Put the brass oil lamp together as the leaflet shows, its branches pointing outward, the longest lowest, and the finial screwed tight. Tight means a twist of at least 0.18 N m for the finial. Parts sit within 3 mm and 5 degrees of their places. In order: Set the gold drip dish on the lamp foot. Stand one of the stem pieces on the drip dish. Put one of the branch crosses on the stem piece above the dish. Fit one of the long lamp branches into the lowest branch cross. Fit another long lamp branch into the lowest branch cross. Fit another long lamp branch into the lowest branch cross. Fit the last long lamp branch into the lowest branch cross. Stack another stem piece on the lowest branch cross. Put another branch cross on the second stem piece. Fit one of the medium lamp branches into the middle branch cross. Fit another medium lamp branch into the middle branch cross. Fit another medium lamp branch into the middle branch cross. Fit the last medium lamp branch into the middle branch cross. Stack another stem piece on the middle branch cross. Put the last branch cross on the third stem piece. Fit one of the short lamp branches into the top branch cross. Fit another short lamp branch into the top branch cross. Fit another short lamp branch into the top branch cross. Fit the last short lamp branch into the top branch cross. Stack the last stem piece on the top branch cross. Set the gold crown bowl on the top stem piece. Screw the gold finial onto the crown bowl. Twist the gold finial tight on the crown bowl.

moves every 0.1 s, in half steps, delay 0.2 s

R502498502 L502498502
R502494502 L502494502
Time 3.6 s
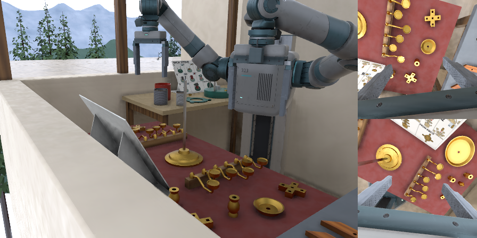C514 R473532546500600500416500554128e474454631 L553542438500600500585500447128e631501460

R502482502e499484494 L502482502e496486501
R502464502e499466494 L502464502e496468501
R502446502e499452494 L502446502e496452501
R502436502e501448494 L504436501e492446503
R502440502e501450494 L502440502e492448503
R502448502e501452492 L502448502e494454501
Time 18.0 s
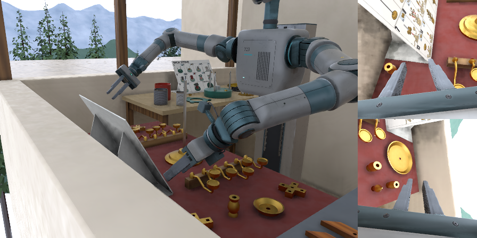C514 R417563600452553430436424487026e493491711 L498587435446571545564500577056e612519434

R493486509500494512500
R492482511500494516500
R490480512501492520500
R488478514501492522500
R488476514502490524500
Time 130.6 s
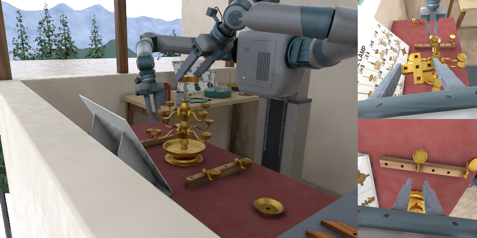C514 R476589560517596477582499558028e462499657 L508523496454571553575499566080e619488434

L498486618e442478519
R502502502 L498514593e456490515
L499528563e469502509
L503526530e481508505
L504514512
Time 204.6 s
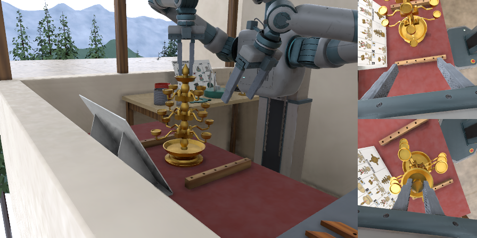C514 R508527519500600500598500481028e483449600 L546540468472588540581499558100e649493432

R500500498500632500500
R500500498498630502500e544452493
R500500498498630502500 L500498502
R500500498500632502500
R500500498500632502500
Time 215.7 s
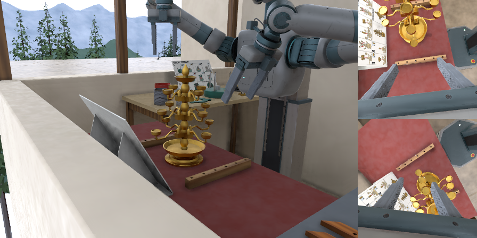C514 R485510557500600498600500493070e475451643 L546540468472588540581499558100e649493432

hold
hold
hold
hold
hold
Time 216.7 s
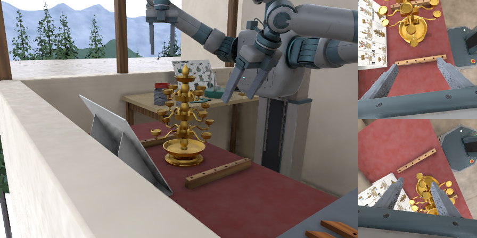C514 R484510559500600500600500496070e475451644 L546540468472588540581499558100e649493432

hold
hold
hold
hold
hold
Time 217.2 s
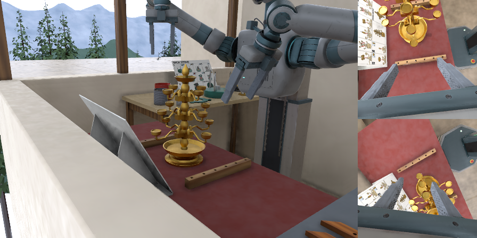C514 R484510559500600500600500496070e475451644 L546540468472588540581499558100e649493432

done
